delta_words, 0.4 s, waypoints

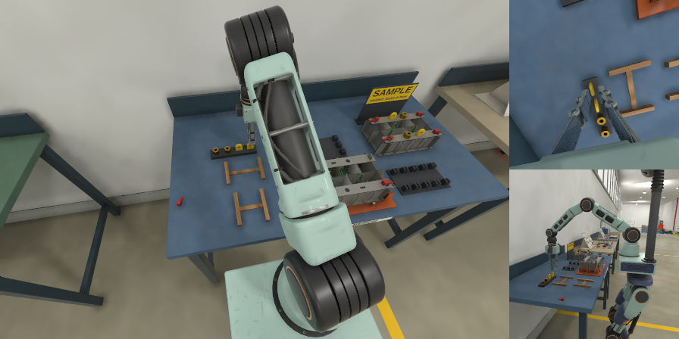R -13 643 632, 1 100 -1, 17 -1 -99, 20. Base. Camera 728, 0 81 59, 100 0 0

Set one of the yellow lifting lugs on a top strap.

R left 4 down 3 away 5 tipaway 1 B500500500
